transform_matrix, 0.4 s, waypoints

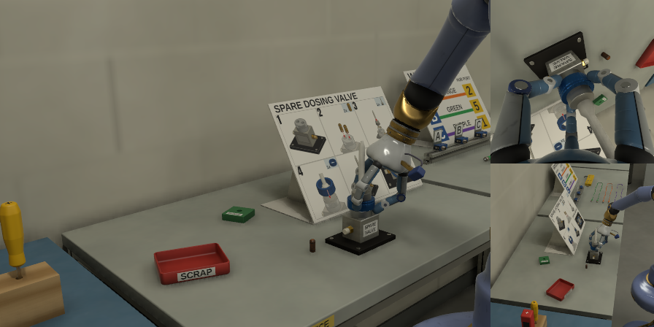R 374 -260 85, 40 15 -90, 85 31 43, 47, tips 0 -26 144, 31 16 145, -31 15 146. Camera 57 733 443, 50 -83 -25, -86 -51 -4
matrix: -0.341 0.849 0.404 0.374 0.940 0.307 0.148 -0.260 0.002 0.430 -0.903 0.085; gripper: 0.047; thumb: 0.000 -0.026 0.144; index: 0.031 0.016 0.145; middle: -0.031 0.015 0.146

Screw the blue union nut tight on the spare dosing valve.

matrix: 0.233 0.884 0.406 0.371 0.973 -0.212 -0.095 -0.253 0.002 0.417 -0.909 0.085; gripper: 0.032; thumb: 0.000 -0.008 0.136; index: -0.002 0.001 0.130; middle: 0.002 0.000 0.130
